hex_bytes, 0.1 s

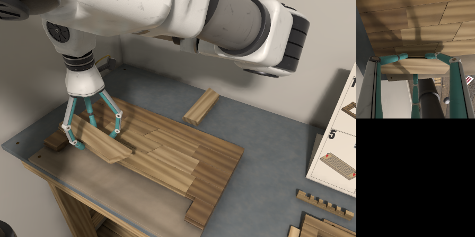R -195 489 504, 0 100 1, 41 1 -91, 63, tips 0 -32 198, 29 20 199, -41 23 201. Base. Camera 563, 2 65 76, 100 -3 0

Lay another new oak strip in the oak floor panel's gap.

7AF8638378018017DBB8B800800800800800800800800800800800800
